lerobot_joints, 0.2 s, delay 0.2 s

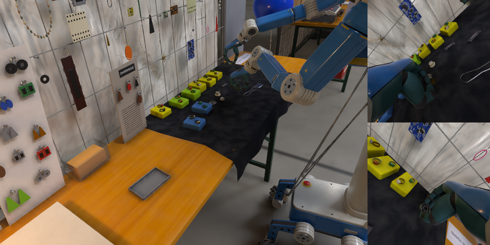R joints 30 57 -42 77 41 -45 40, 636 -400 85, -1 0 -100, 99 -17 -1, 25, tips 15 27 124, 21 67 125, 4 66 125. L joints 26 6 -52 87 -6 -74 55, 514 -79 57, 1 0 -100, -99 12 -1, 0, tips 18 -36 106, 19 -52 108, 7 -44 65. Torso joints 712. Base. Camera 240 1106 659, 37 -75 -54, -91 -40 -7
{"right_j1.pos": 30.1, "right_j2.pos": 56.7, "right_j3.pos": -42.3, "right_j4.pos": 77.4, "right_j5.pos": 41.4, "right_j6.pos": -44.9, "right_j7.pos": 40.4, "right_grip.pos": 26, "right_thumb_x.pos": 15.4, "right_thumb_y.pos": 26.7, "right_thumb_z.pos": 124.0, "right_index_x.pos": 21.0, "right_index_y.pos": 67.0, "right_index_z.pos": 125.0, "right_middle_x.pos": 4.0, "right_middle_y.pos": 65.8, "right_middle_z.pos": 124.9, "left_j1.pos": 26.5, "left_j2.pos": 5.7, "left_j3.pos": -51.6, "left_j4.pos": 87.1, "left_j5.pos": -5.6, "left_j6.pos": -74.1, "left_j7.pos": 54.6, "left_grip.pos": 0, "left_thumb_x.pos": 17.7, "left_thumb_y.pos": -36.0, "left_thumb_z.pos": 105.9, "left_index_x.pos": 19.4, "left_index_y.pos": -52.5, "left_index_z.pos": 108.1, "left_middle_x.pos": 6.6, "left_middle_y.pos": -43.8, "left_middle_z.pos": 65.3, "t1.pos": 712.4, "forward.pos": 0.0, "left.pos": 0.0, "turn_left.pos": 0.0}

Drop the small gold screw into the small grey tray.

{"right_j1.pos": 30.0, "right_j2.pos": 58.5, "right_j3.pos": -44.3, "right_j4.pos": 86.6, "right_j5.pos": 45.5, "right_j6.pos": -45.0, "right_j7.pos": 32.7, "right_grip.pos": 11, "right_thumb_x.pos": 16.3, "right_thumb_y.pos": 35.6, "right_thumb_z.pos": 122.0, "right_index_x.pos": 20.5, "right_index_y.pos": 59.8, "right_index_z.pos": 123.1, "right_middle_x.pos": 4.1, "right_middle_y.pos": 63.1, "right_middle_z.pos": 124.1, "left_j1.pos": 28.3, "left_j2.pos": 11.9, "left_j3.pos": -49.9, "left_j4.pos": 93.0, "left_j5.pos": 0.5, "left_j6.pos": -76.8, "left_j7.pos": 52.9, "left_grip.pos": 0, "left_thumb_x.pos": 18.7, "left_thumb_y.pos": -41.9, "left_thumb_z.pos": 103.8, "left_index_x.pos": 20.3, "left_index_y.pos": -46.9, "left_index_z.pos": 104.7, "left_middle_x.pos": 6.6, "left_middle_y.pos": -44.8, "left_middle_z.pos": 62.3, "t1.pos": 712.5, "forward.pos": -0.1, "left.pos": 0.1, "turn_left.pos": 0.0}
